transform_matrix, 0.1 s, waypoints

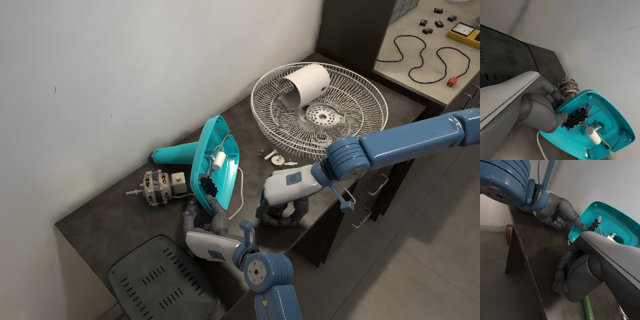R 619 -72 751, 0 13 -99, 75 65 8, 0, tips 24 55 155, 26 75 157, 9 61 102, -14 57 90, -30 56 82. L 776 46 816, 76 -62 -18, -55 -77 32, 4, tips 23 -56 174, 33 -81 177, 9 -81 177, -14 -61 80, -31 -59 72. Camera 324 402 1636, 45 -48 -75, -72 -69 2
right matrix: -0.658 0.753 -0.001 0.619 0.747 0.653 0.127 -0.072 0.096 0.083 -0.992 0.751; gripper: 0.000; thumb: 0.024 0.055 0.155; index: 0.026 0.075 0.157; middle: 0.009 0.061 0.102; ring: -0.014 0.057 0.090; little: -0.030 0.056 0.082
left matrix: 0.335 -0.553 0.763 0.776 0.147 -0.769 -0.622 0.046 0.931 0.321 -0.176 0.816; gripper: 0.004; thumb: 0.023 -0.056 0.174; index: 0.033 -0.081 0.177; middle: 0.009 -0.081 0.177; ring: -0.014 -0.061 0.080; little: -0.031 -0.059 0.072

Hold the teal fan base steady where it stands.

right matrix: -0.658 0.753 -0.001 0.619 0.747 0.653 0.127 -0.072 0.096 0.083 -0.992 0.753; thumb: 0.024 0.056 0.154; index: 0.026 0.073 0.156; ring: -0.014 0.058 0.090; little: -0.030 0.056 0.081
left matrix: 0.335 -0.557 0.760 0.776 0.148 -0.765 -0.626 0.044 0.930 0.323 -0.174 0.816; gripper: 0.001; thumb: 0.024 -0.065 0.172; index: 0.032 -0.076 0.175; middle: 0.008 -0.076 0.174; ring: -0.014 -0.061 0.079
